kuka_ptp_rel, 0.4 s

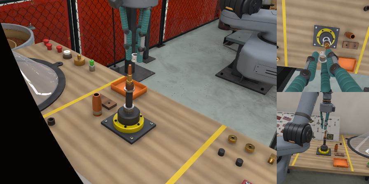R joints -15 -49 29 80 -23 84 90, 388 406 257, -1 2 -100, 78 63 1, 21. Torso joints 782. Base. Camera 55 963 558, 42 -73 -55, -85 -52 4

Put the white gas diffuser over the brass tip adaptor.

PTP_REL {A1 0.31, A2 0.32, A3 4.27, A4 -0.01, A5 1.32, A6 -4.45, A7 1.16}
GRIP(0.5)
